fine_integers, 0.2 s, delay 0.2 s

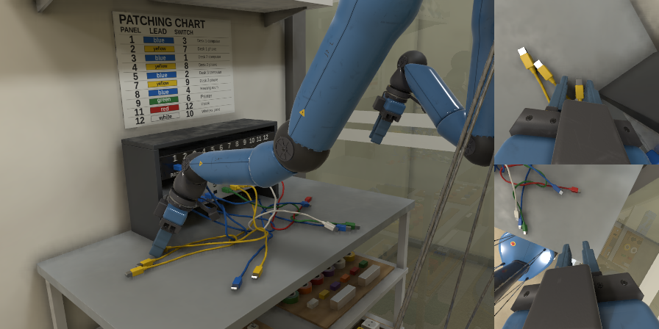R 385 -338 220, 39 8 -92, 56 -81 17, 24. L 642 270 17, 34 36 -87, 73 -68 0, 35. Base. Camera -140 761 437, 67 -70 -24, -73 -69 -4
38500,-33837,22020,28765,9522,6167,2369,64171,27005,1737,-26195,-11342,-6954,3466,0,0,0

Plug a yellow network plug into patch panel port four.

38534,-33803,21979,28766,9523,6159,2369,64027,26772,1623,-26631,-11132,-6556,3469,-10,19,4
